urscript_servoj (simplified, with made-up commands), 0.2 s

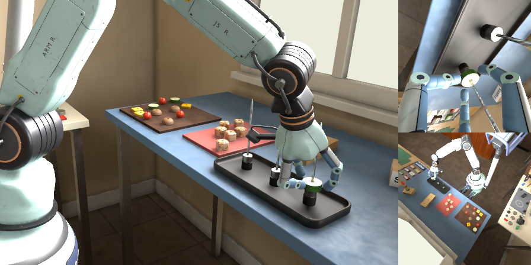R joints 27 14 101 31 43 -66, 500 -172 62, 35 13 -93, 87 31 37, 45, tips 0 -16 133, 33 19 147, -33 18 146. Torso joints 144. Base. Camera 108 -740 405, 26 90 -35, 96 -27 3
servoj([0.4633, 0.2472, 1.7627, 0.5422, 0.7470, -1.1506])
rq_move(175)
set_thumb([0.000, -0.016, 0.133])
set_index([0.033, 0.019, 0.147])
set_middle([-0.033, 0.018, 0.146])
set_torso([0.144])
set_base([0.000, 0.000, 0.0000])

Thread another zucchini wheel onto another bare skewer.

servoj([0.5067, 0.1816, 1.8358, 0.5636, 0.7608, -1.2054])
rq_move(174)
set_index([0.032, 0.018, 0.147])
